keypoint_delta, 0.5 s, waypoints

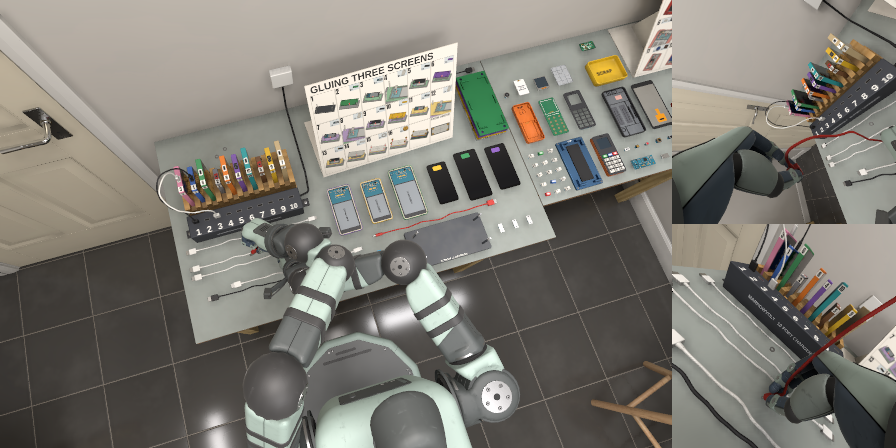R -121 1220 224, -16 99 -5, -28 0 96, 1, tips 13 30 104, 19 43 104, 5 44 106, -8 36 47. L -151 941 204, -30 91 -28, 70 0 -72, 0, tips 14 -31 104, 14 -46 105, 6 -38 52, -8 -36 47. Base. Camera 1253, 2 96 26, 100 -2 0

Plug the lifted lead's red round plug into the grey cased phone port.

R468497496546503512549504503t498506498i499500500m500493497r500499501 L501500500t504476489i503521489r500500500 B500499500
